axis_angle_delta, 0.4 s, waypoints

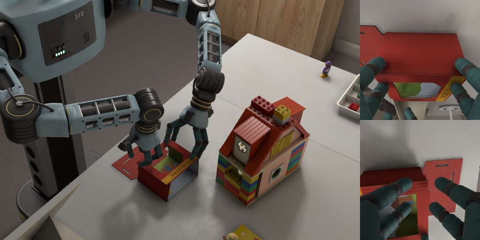R 465 -51 116, -16 2 -99, -99 3 16, 27, tips 19 -17 131, 19 26 131, -19 20 131, -19 -19 131. L 506 80 87, 1 -51 -86, 100 1 0, 84, tips 18 50 131, 19 -50 131, -19 -50 130, -19 50 131. Base. Camera 1145 -694 1111, -48 56 -67, 75 67 3

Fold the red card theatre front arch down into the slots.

right position: 0.4 0.4 -0.3; rotation: -0.58 0.34 0.74 2.6; gripper: 1.1; thumb: 0.0 0.6 0.0; index: 0.0 -0.9 0.0; middle: 0.0 -0.8 0.0; ring: 0.0 0.8 0.0
left position: 0.0 0.0 -0.7; rotation: 0.96 0.05 -0.26 0.6; gripper: 8.5; thumb: 0.0 0.0 0.0; index: 0.0 0.0 0.0; middle: 0.0 -0.2 0.1; ring: 0.0 0.5 0.0
base: 0.0 0.0 0.0
